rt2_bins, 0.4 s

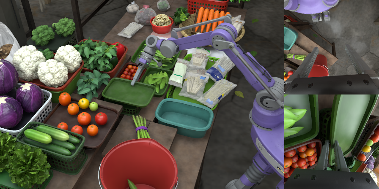R 436 -644 78, 64 29 -72, 52 53 67, 14. L 211 162 502, 0 0 -100, 0 100 0, 80. Camera 911 583 1179, -29 -68 -67, -91 41 -2

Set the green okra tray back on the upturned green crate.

0 131 124 110 128 128 128 228 128 128 128 128 128 128 0
